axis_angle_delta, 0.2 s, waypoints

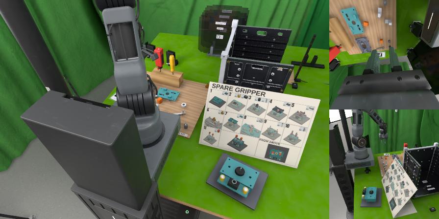R 331 142 300, 0 -1 -100, -100 3 0, 26. Base. Camera -363 -300 851, 63 31 -71, 37 -93 -7

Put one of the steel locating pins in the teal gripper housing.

position: -0.6 5.9 -0.5; rotation: 0.31 0.04 0.95 1.6
base: 0.0 0.0 0.0
